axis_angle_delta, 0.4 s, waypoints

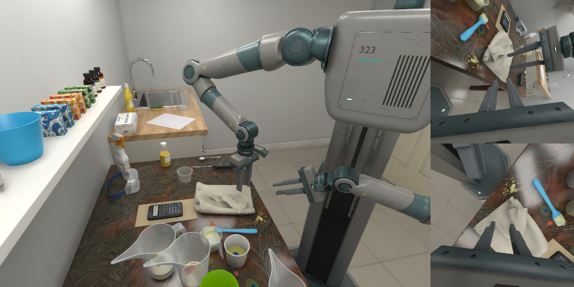R 147 -373 891, 0 1 -100, 97 -25 0, 41. L 110 -234 912, 0 -85 -53, -17 -52 83, 24. Camera 862 -38 1508, -73 -50 -46, -56 83 0

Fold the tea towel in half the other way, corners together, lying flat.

right position: -0.2 1.4 -0.7; rotation: -0.06 0.01 -1.00 7.5
left position: 0.0 0.0 0.0
